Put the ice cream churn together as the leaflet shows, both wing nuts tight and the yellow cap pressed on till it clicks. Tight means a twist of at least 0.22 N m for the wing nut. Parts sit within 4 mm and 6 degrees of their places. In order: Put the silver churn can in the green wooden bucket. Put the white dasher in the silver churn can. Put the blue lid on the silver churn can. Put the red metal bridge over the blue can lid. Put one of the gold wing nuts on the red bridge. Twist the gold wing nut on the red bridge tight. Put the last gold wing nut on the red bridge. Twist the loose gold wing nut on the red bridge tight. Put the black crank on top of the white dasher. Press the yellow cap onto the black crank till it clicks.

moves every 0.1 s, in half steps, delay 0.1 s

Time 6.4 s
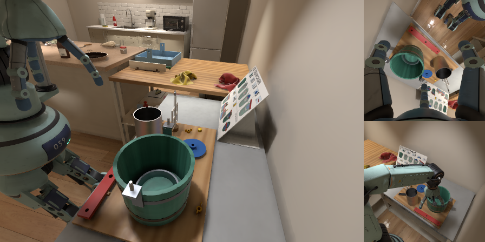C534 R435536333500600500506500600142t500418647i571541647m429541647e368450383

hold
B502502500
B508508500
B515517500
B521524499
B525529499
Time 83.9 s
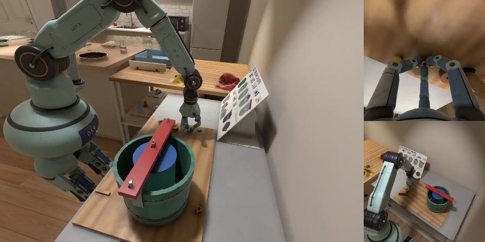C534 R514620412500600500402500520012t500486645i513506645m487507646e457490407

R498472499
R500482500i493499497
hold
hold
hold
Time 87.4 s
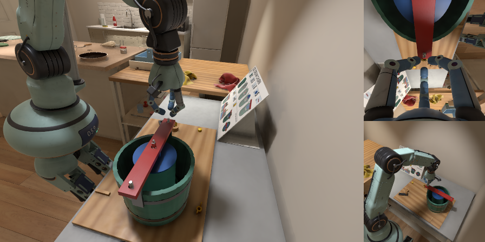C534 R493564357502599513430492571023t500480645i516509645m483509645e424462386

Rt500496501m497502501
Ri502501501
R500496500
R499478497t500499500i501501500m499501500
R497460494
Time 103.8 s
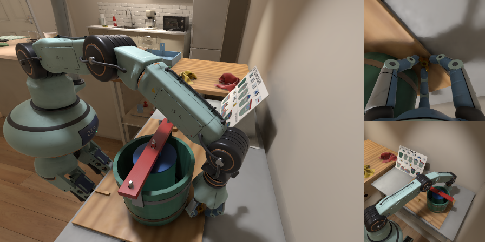C534 R519622315488599505506505400025t500481647i518510647m482510647e459527356

Rt500504498i494496497m505498498
Rt500502498m503498498
hold
Rt500501500i498499499
hold
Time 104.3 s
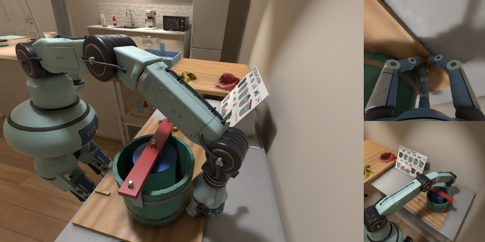C534 R519622315488599505506505400017t500483645i514508645m485508645e459527356

Rm502500500
Rt500502499i497499499
Ri497498499m503499499
hold
hold
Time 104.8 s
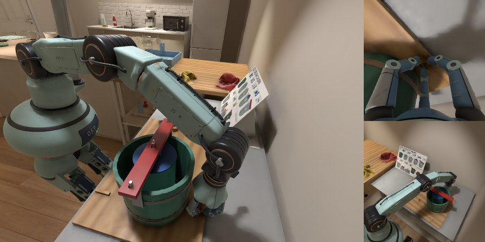C534 R519622315488599505506505400016t500484645i514508646m486508645e459527356

R498496495499500497500t500502500i496498498
R498492487
R493492478499500497500i496497498
R491496470498500495500t500502499i496497498m503500499
R492498469497500492500i495497498
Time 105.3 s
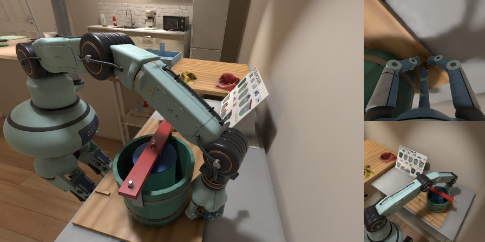C534 R518621312490599504507505400015t500485645i514508645m486508645e458526355

R492500469496500491500m504500499
R492500469496500491500t500502499
R490502472497500489500
R491506482497500492500i494496497
R496506491497500496500i496497498m502500499
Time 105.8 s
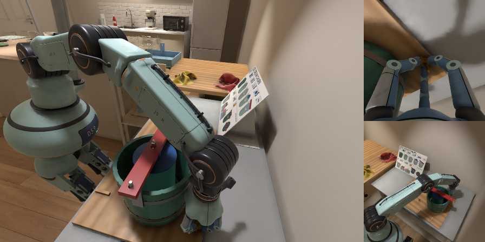C534 R516621304499600501507501400015t500485645i514508646m487508645e455522352

R501506498t500501500i499499500m501500500
R502502501t500499500i501501500m499501500
Rt500496500i503502500m497502500
Rt500495500i504502500m495503500
Ri503502500m496502500
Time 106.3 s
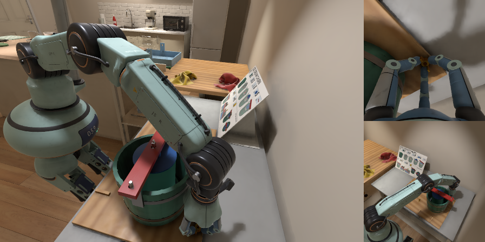C534 R516622303500600500507500400021t500482645i516509646m484509645e455521351

Rt500496501i503502500
Rt500497501i503502500m498501501
Rt500497501m498501501
R500502500m498501501
R500504500t500504500i497498500m502499501
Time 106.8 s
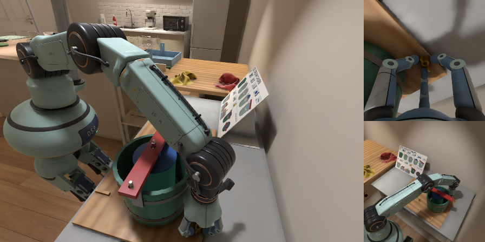C534 R516622303500600500507500400029t500477646i520512646m481511646e455521351

hold
hold
Rt500504500i496498500m504498500
Rt500504500m504498500
Ri497498500m504497500
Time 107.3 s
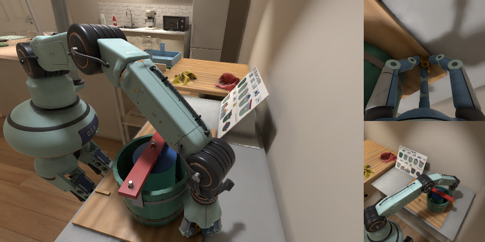C534 R516623303500600500507500400018t500484646i516509646m485509647e455521351

Rt500504500i496498500m504497500
Rt500504500i499499500m504497500
Rt500499500i501500500m505498500
Rt500501499i497498498m504499498
Rt500505497i492495496m507497496
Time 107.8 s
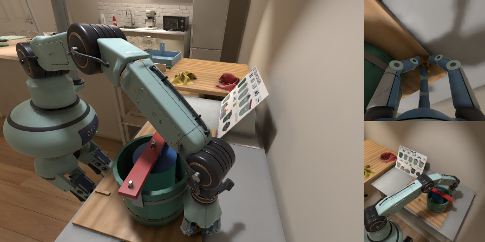C534 R516622303500600500507500400015t500485647i516508647m488507647e455521351

Rt500504498i493497497m505498496
hold
Rm504498498
hold
Rm505497498
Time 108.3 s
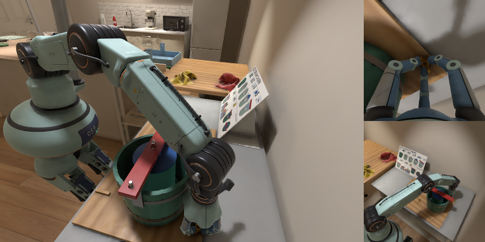C534 R516623303500600500507500400013t500486646i515508646m488507646e455522351

R500494500
R498488499
R500482500
R500478500
R500474500
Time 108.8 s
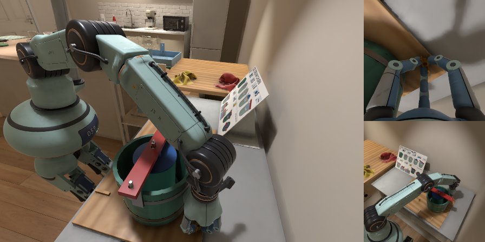C534 R516619303500600500507500400013t500486646i514508646m488506646e454519352

R500474500t500504498i494496497
R500482500m506498497
Ri493496497
hold
Rm506497497
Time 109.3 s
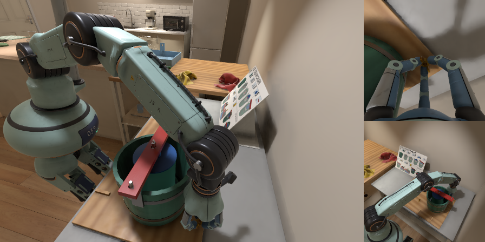C534 R516615303500600500507500400013t500487646i515508646m488506646e454517352

R500496500
R498470499
R499440497t500504498i492496496
R499410497
R500396500
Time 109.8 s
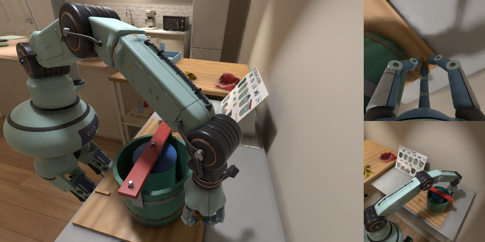C534 R516603303500600500507500400013t500487646i514508646m488506646e452510353

R499394502
R498400504500496500500
R497420505500482500500
R495436504502462501500
R493450501501436503500
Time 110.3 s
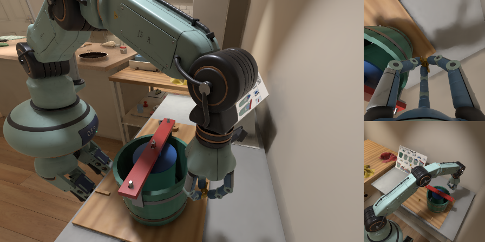C534 R515579304500600500521500402012t500487646i514508646m488506646e448499356

R490456497500416500500
R484460496500406500500
R479460496500404500500
R475466496500404500500
R471470496499402502500
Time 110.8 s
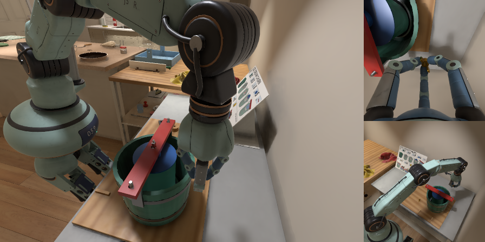C534 R511569303501600500583499444012t500487646i514508646m488506646e445494357

R466476496499402502500
R462482499502404501500
R458486498502404501500
R457488496499404502500
R455490495500404500500
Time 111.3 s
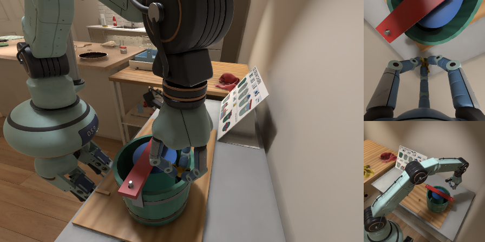C534 R500564302500600500592500539012t500487646i514508646m488506646e437483359

R454490497500402500500
R454490497500404500500
R454492497499404502500
R454492497499404502500
R457492496500404500500
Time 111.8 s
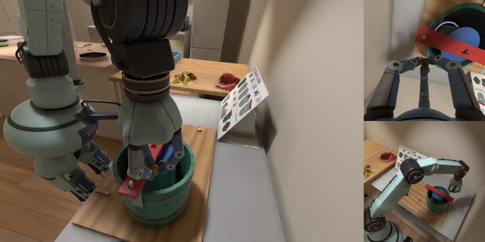C534 R488561301500600500525500597012t500487646i514508646m488506646e430475362

R457496496500404500500
R459502492499406502500
R471514494499428502500
R486526497500456500500
R494520499500478500500
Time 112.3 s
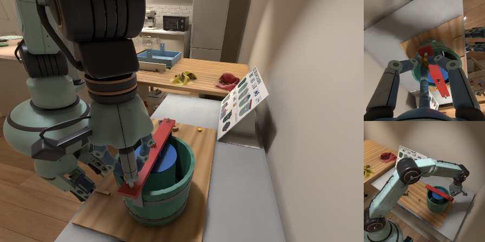C534 R479564300500600500456500590012t500487646i514508646m488506646e426472362

hold
hold
hold
R500508500
R502514501
R501518503
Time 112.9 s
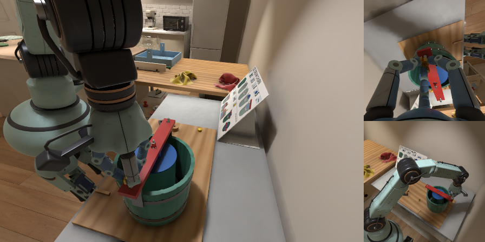C534 R479565300500600500453500588012t500487646i514508646m488506646e426473362

R501518503
R502518501
R502516501
R500510500
R502504501t499504499i492497497m505499498
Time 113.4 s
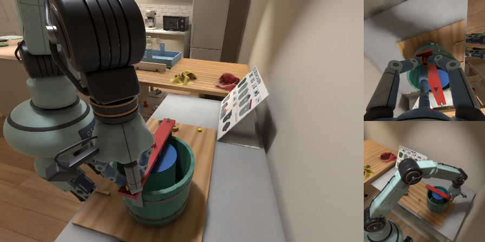C534 R479570300500600500453500588012t500487646i515508646m489506646e427474361

hold
hold
R500504500500546500500
R501504498500592500500t499504498i491496496m505498498
R499504497502610501500
R498504499503614499500
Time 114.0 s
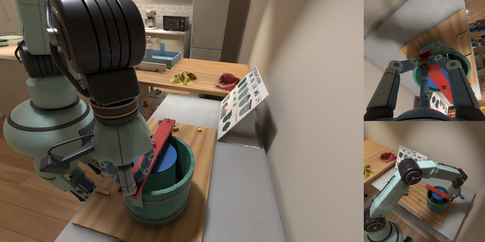C534 R479570300500600499484501599012t500487646i515507646m489507646e427474361

R498504499500614500500
R498504499500612500500
R497504501500612500500
R497504501500614500500i491498496m505496498
R497504501502614501500
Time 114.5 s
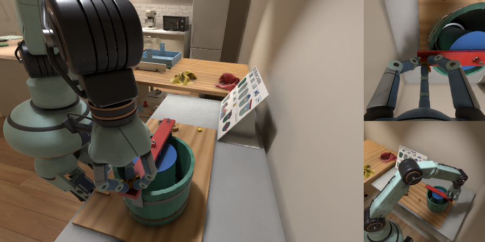C534 R478570299500600500584500555012t500487646i514507646m489507646e427474361

R497504501502614501500
R499504502500612500500
R499504502500614500500
R499504502500614500500
R497504501500614500500
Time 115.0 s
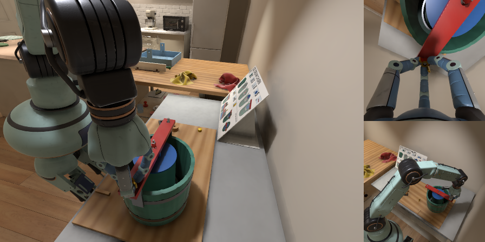C534 R478570299500600500589500455012t500487646i514508646m489506646e427474361

R499502502500612500500
R499502502500612500500
R501502503501612498500
R501502503501614498500
R502502501500614500500
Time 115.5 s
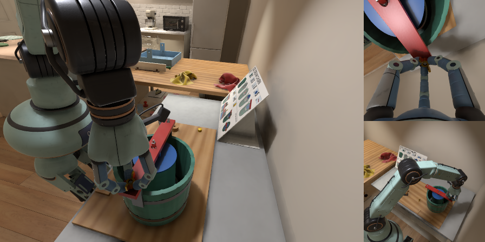C534 R478570300500600500506500400012t500487646i514509646m489506646e427473361

R502504501500614500500
R502502501500614500500
R502502501500612500500
R503502499500612500500t499505498i493496497m504497498
R503502499500610500500
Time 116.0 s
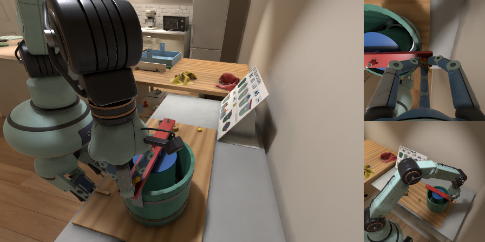C534 R478570300500600500416500446012t500487646i513509646m489506646e427473362

R503502499500612500500
R503502499500612500500
R503504499500612500500
R501502498500606500500
R501502498500568500500
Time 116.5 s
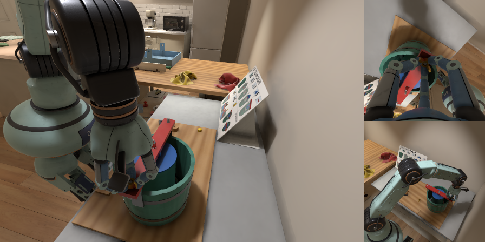C534 R479570300500600500411500545012t500487646i514509646m489506646e427474361

R501502498500526500500t500503498i494496497m503498498
R500502500500508500500t500501499i498499499m501499499
Rt500499500i501501500m499501500
R500502500500502500500t500497500i503502500m497502500
Rt500495500i504503500m495503500
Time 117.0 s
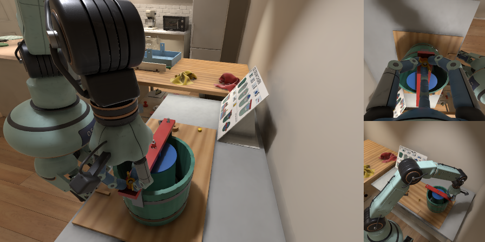C534 R479570300500600500423500564014t500486646i515509646m488507646e427474361

Rt500483500i514508500m486508500
Rt500481500i511506500
Rt500486500i507503500
Rt500497500
R500498500500492500500t500502501
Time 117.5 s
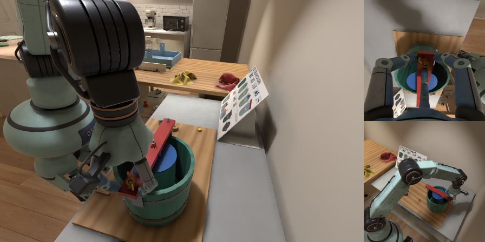C534 R479571300500600500423500564045t500467646i526516646m476514646e427474361

R500492500500454500500
R500486500500412500500
R500490500500392500500
R500496500500392500500
R501500498500390500500
